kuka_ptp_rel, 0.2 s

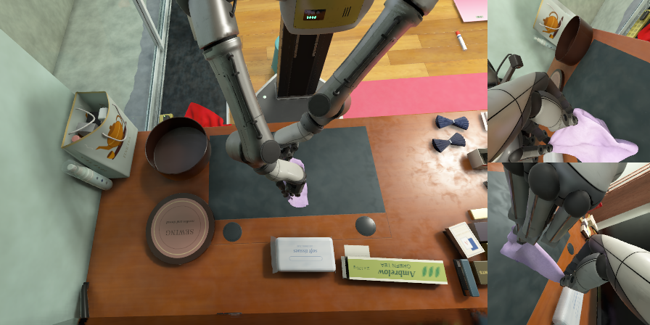R joints 120 44 -146 86 -144 -28 -136, 699 -177 117, 43 3 -90, -1 100 3, 0, tips 17 42 135, 18 57 136, 7 48 68, -11 47 60. L joints 130 10 -131 86 -112 -6 -137, 591 -184 113, 42 -3 -91, 2 100 -3, 0, tips 17 -40 136, 18 -56 136, 7 -49 67, -11 -47 60. Torso joints 608. Camera 882 -266 856, -36 -5 -93, 3 100 -7

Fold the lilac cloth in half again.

R: PTP_REL {A1 0.10, A2 0.01, A3 -0.03, A4 0.10, A5 0.01, A6 0.03, A7 0.03}
